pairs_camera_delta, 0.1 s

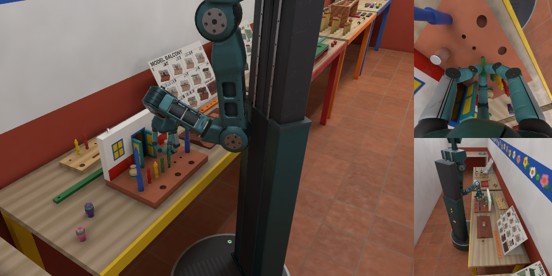R -138 43 1206, 1 85 53, -21 52 -83, 8, tips 0 -10 152, 11 6 152, -11 7 152. Base. Camera 774, 0 -85 -53

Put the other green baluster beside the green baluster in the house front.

position x=+0 y=+3 z=+2 grip=-8 thumb thumb_x=+0 thumb_y=+9 thumb_z=-5 index index_x=-12 index_y=-6 index_z=-6 middle middle_x=+14 middle_y=-8 middle_z=-9 | base forward=+0 left=+0 turn_left=+0.0
